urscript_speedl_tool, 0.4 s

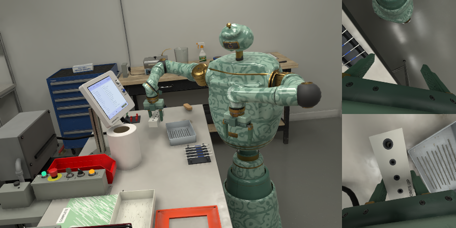R -158 674 1639, 3 99 11, 98 -1 -20, 50. L 233 639 1229, 0 100 0, 74 0 -67, 110. Base. Camera 769, -4 37 93, 99 11 0

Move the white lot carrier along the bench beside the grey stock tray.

speedl(in_tool([0.159, -0.142, 0.052, -0.04, 0.00, 0.34]), a=5) # right
rq_move(162) # right
speedl(in_tool([0.000, 0.000, 0.000, 0.00, 0.00, 0.00]), a=5) # left
rq_move(0) # left
set_base([0.000, 0.000, 0.000])
